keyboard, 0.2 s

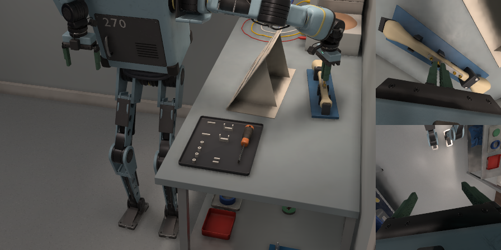R -408 857 1710, 0 100 0, 96 0 -29, 110. L 513 965 1775, 0 100 1, -24 -1 97, 8. Base. Camera 1060, -1 55 83, 100 2 0

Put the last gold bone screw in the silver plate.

L> f4 x8
